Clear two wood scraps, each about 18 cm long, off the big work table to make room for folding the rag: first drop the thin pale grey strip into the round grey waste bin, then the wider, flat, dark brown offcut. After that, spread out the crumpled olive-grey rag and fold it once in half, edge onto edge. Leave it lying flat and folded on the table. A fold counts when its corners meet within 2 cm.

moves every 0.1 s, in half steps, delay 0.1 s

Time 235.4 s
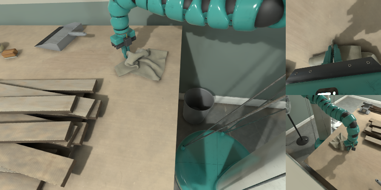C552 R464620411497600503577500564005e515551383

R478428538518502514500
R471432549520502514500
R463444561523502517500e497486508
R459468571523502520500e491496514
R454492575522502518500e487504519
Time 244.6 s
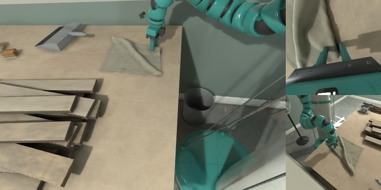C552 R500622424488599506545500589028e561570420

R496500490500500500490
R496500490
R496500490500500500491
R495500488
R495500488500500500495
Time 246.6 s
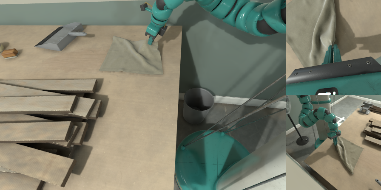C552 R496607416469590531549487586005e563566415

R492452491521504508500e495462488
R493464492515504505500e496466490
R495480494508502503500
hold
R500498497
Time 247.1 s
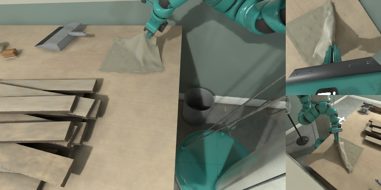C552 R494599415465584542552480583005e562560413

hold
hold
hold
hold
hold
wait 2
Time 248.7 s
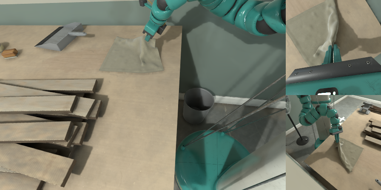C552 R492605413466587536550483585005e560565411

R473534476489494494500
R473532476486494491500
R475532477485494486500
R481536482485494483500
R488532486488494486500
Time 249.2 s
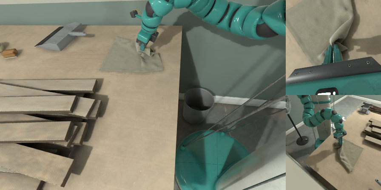C552 R485615408475594524544489589005e552570407

R493526492491496489535
R498514494495498494500
hold
R500500497
hold
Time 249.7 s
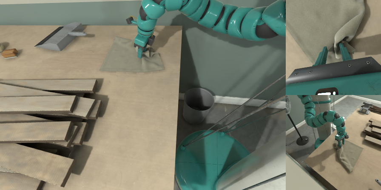C552 R484618407479596519542491590040e549571405

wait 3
R499490498500490500500
R500478500501480502500
R500468500503474503500
R502464499504468505500
R502464499507466508500
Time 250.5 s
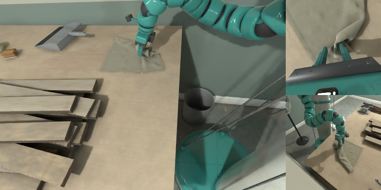C552 R484613408475595517528490596040e551569409

R504466502509464508500
R507470505511464506500
R508474506510466505510e530482525
R512478508511466504500
R516482512515466502500
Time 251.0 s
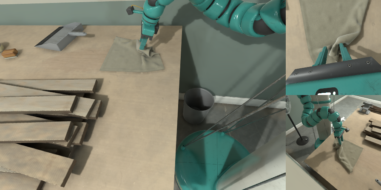C552 R486605409464592515497483598040e558564415

R520488514516466500500
R522490518514468498500e525510516
R524494521516468497500e525508516
R524498521516470494500e523498517
R522502518512476492500
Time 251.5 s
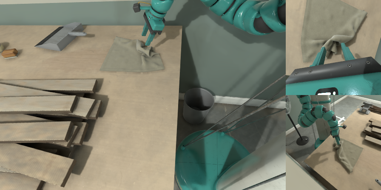C552 R492603414460590517467469589050e566564420

R516500512509482495500
R509500508505490496500
hold
hold
hold
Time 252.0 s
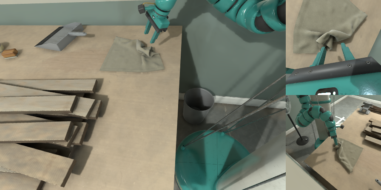C552 R495603417462591517457466583050e568564421

hold
hold
R499498496
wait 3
R503514500500496494496
R507530502498490486500
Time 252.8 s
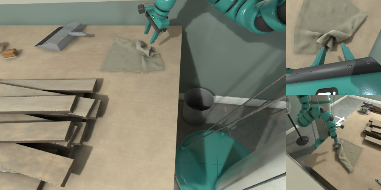C552 R495604417463591517455467583050e567564421

R513542502496484480500
R513546502496482477500
R511544504496484477500
R506538500497486481500
R503534497497486484500
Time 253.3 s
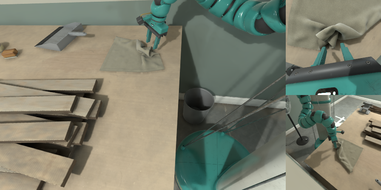C552 R497616418479597508439481577046e562568420

R500532497497486484500
R499530498498488486500
R500526497499492487500
R502514499501494492500
R502504499
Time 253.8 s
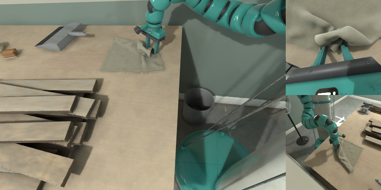C552 R497623418490599504430490570046e556571417

hold
R502502499500502500490
hold
hold
R500502500503500500500
hold
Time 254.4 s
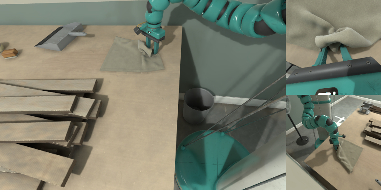C552 R498623418491600504430491571036e556571416

hold
R500502497500500500492
hold
hold
hold
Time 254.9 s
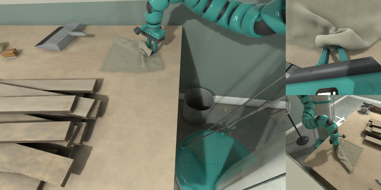C552 R498623418491600504429491570028e556571416

R499502498501500502490
hold
hold
hold
R502502499500502500491
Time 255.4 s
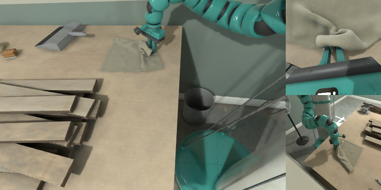C552 R497623418491599504429490570018e556571416

hold
hold
R499502498503500500495
hold
R500502497500500500500
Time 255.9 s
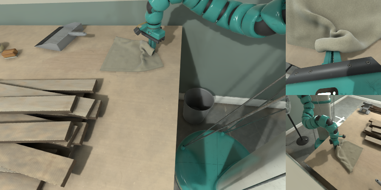C552 R497624418491599505430490570004e556571416

hold
hold
R505492503505502506500
R511478509512504514500
R517466517517506522500e554502516
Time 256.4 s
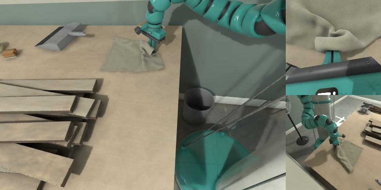C552 R498622419486599509431484571004e560571418

R520458520520508525500
R531456529521510524500
R540462539520510520500
R549474550516512512500
R556490555512512505500
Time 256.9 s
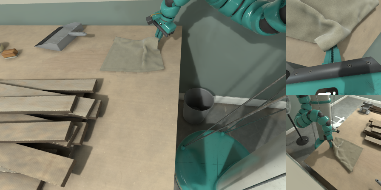C552 R507612429470591528443459571004e577568423

R556502555510512499500e550514512
R552512553509512498500e545522506
R544520544510510502500e547520502
R535528533511508506500e547528493
R527532524511508506500e541540483
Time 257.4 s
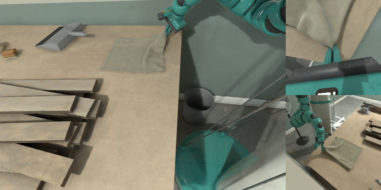C552 R520616442472588539450452572004e590573424

R519528518509506508500e531542481
R512518511507504505500e521526487
Re509510495
hold
hold
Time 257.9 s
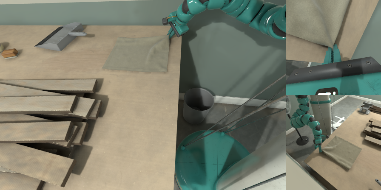C552 R523620445470585543454447571004e595579422

hold
hold
R500498497500500500521
hold
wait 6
R518494505
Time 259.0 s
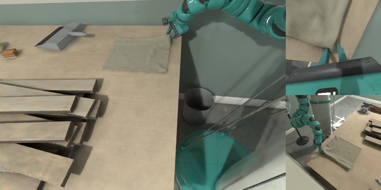C552 R523620445470585543454447572025e595579422

R533488513500500500521
R533466516494506502500e524482519
R516446512488510505500e508458533
R481436509481518506500e473438542
R449440505477522507500e439438540
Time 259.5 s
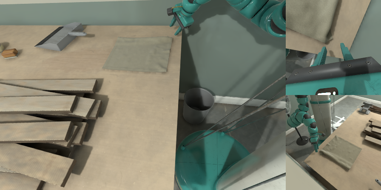C552 R527610449471587539461452579046e597571428

R415458500475524508500e409462524
R398480496477524507500e392484502
R394494495480522507500
R397496495483520507500
R395496496481520509500
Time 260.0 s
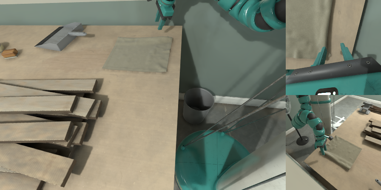C552 R502605449472593525481469593046e571565429

R390496496481522509500
R388496497481522509500
R394498497481522509500
R401496497483522507500
R408496496484520506500e402460453
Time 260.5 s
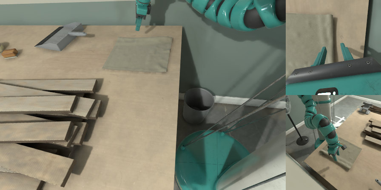C552 R474605449469594511502489599046e541561420

R414498496485518508500
R428500497490516506500
R445498498493512504500
R469498498497506503500
hold
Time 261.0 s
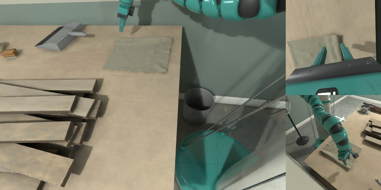C552 R457604448467594504514501599046e523550413

hold
R502500499
hold
hold
R498516507500502497497
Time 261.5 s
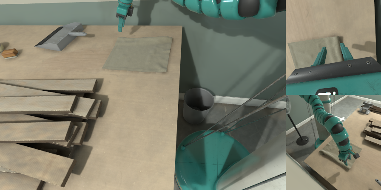C552 R457605448466594505514500599046e524551413

R496536514499502496497
R493550519499502493500
R496556522499502493500
R496544517500500494500
R501534510502500496500
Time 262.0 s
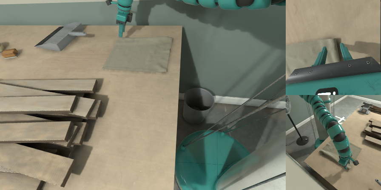C552 R456617453472596504515501599043e517547416

R498524504
R503526500
R502514499
hold
R500498497500500500500
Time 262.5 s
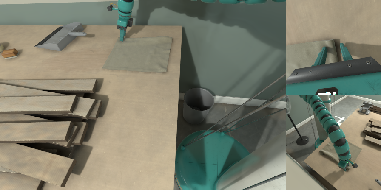C552 R455622453473596504515500599043e516548417

R502498499500500500492
R502498499
hold
hold
hold
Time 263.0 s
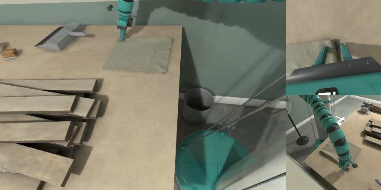C552 R455622453473596504515500599035e516548417

hold
R500498497500500500492
R500498494
R501500492500500500490
R499500487
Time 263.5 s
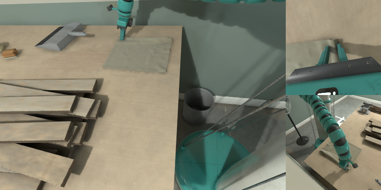C552 R455622453473596504515500599017e516548417

R498498489500500500492
R499498490
R499498490500502500495e495494494
R501498489
R499498490
